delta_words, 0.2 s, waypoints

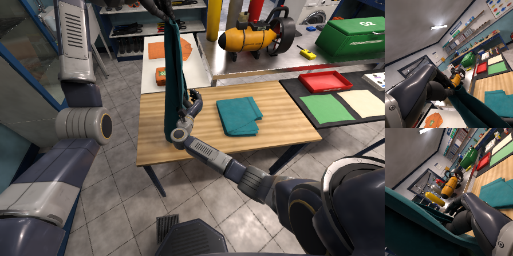R -26 481 561, -39 -5 92, 92 -1 39, 23, tips 15 27 124, 21 65 125, 4 66 125, -12 64 122, -28 66 109. L -71 176 545, 47 81 35, -65 58 -48, 0, tips 14 -40 125, 22 -52 126, 3 -50 126, -12 -47 122, -28 -49 109. Base. Camera 1603, -1 80 60, 100 1 0

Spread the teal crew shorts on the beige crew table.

R left 1 down 1 near 2 tipnear 1 close 11t500506500i500495500m500494500r500495500l500495500 L up 1t505465483i497520490m502509495r500500500l500499500 B500500500
